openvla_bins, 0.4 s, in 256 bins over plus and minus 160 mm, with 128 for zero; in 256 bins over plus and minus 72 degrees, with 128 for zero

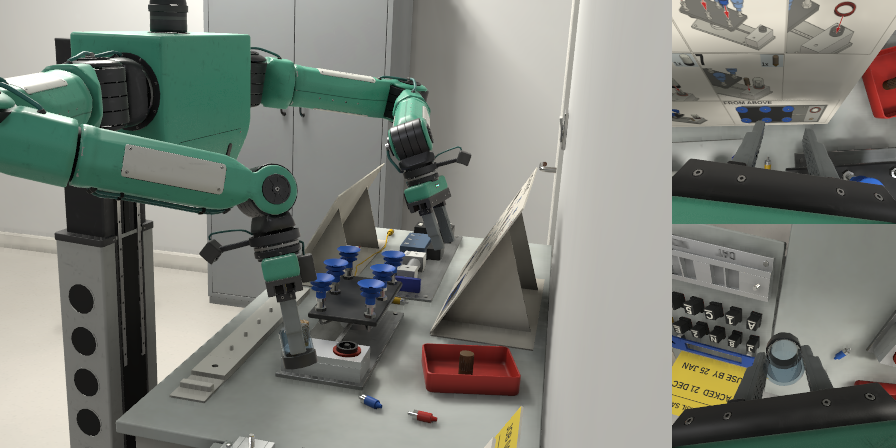R -54 160 1043, 20 98 6, -8 -4 100, 42. L 212 32 1511, 32 95 7, -47 22 -85, 47. Base. Camera 575, 3 -97 -26

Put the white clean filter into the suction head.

128 128 128 128 128 128 75 151 110 200 128 116 125 110 128 128 128
